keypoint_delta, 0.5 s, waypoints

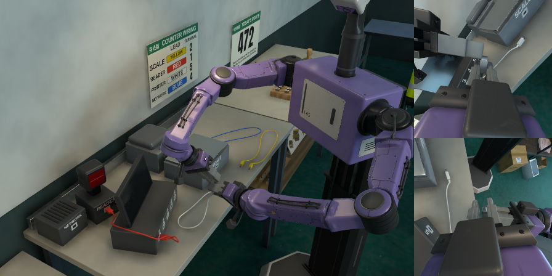R 30 833 1109, 60 77 20, 76 -48 -44, 20. L 34 861 1079, -63 30 72, 60 77 20, 16. Base. Camera 992, 1 52 85, 100 -1 0

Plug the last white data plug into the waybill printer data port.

R580512613376534475380569483 L395475438486534461500567461
